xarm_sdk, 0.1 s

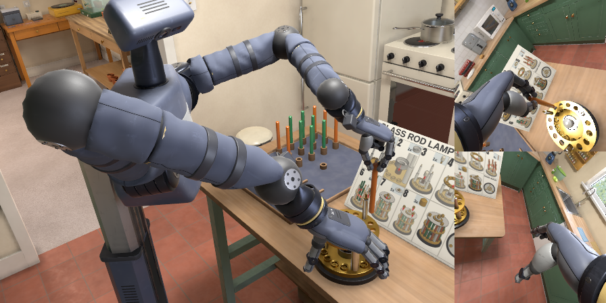R 413 -372 340, 0 0 -100, 100 0 0, 96, tips 15 -12 123, 21 106 124, 4 106 125, -13 107 122, -28 104 102. L 570 -11 304, 0 0 -100, -100 1 0, 5, tips 15 -35 124, 24 -54 125, 6 -56 125, -11 -43 56, -22 -42 51. Base. Camera 287 -917 892, -8 87 -49, 99 3 -11
right.set_servo_cartesian([413.5, -372.1, 340.1, -180.0, 0.0, 90.0])
right.set_gripper_position(850)
right.move_thumb(14.9, -11.9, 123.1)
right.move_index(21.1, 105.6, 124.2)
right.move_middle(3.9, 106.2, 125.3)
right.move_ring(-12.6, 106.7, 121.6)
right.move_little(-28.2, 104.4, 102.2)
left.set_servo_cartesian([569.6, -10.6, 304.3, -179.8, -0.1, -90.7])
left.set_gripper_position(45)
left.move_thumb(15.4, -35.0, 124.1)
left.move_index(24.1, -54.4, 125.1)
left.move_middle(6.3, -55.8, 125.3)
left.move_ring(-10.5, -42.6, 55.8)
left.move_little(-21.9, -42.0, 51.2)
base.move(0.0, 0.0, 0.0)

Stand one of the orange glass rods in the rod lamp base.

right.set_servo_cartesian([413.4, -372.2, 340.0, -180.0, 0.0, 90.0])
left.set_servo_cartesian([569.0, -10.9, 283.1, -179.7, -0.2, -90.7])
left.set_gripper_position(0)
left.move_thumb(16.2, -44.0, 121.0)
left.move_index(23.2, -50.9, 124.5)
left.move_middle(6.0, -50.1, 122.6)
left.move_ring(-10.2, -42.6, 55.6)
left.move_little(-21.2, -41.1, 51.9)
